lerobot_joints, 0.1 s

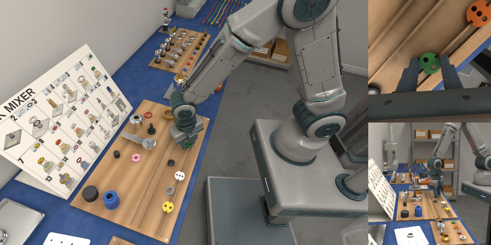R joints -3 30 -2 124 -8 36 65, 434 -18 18, -16 -10 -98, -83 -52 19, 32. Torso joints 531. Camera 499 431 641, -6 -66 -75, -100 -1 9
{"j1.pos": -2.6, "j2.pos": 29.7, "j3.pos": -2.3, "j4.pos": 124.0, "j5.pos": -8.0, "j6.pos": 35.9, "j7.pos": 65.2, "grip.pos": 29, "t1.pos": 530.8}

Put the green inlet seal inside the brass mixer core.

{"j1.pos": -2.6, "j2.pos": 29.1, "j3.pos": -2.2, "j4.pos": 124.0, "j5.pos": -7.9, "j6.pos": 36.5, "j7.pos": 65.1, "grip.pos": 22, "t1.pos": 530.9}
